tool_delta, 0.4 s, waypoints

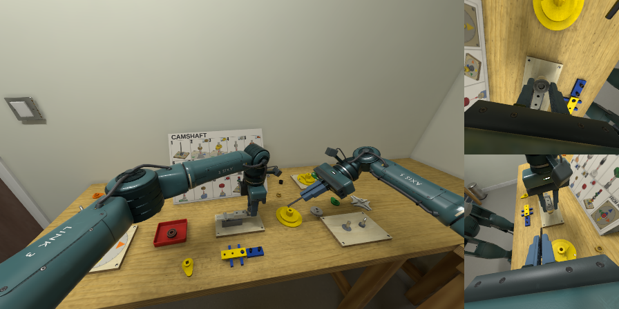R 237 347 382, -81 58 -13, -15 1 99, 4. L 70 418 396, 1 100 1, 15 1 -99, 31. Base. Camera 1311, 0 46 89, 100 0 0

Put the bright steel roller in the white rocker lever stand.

R500500500500500500496 L499500506500500500493 B500500500
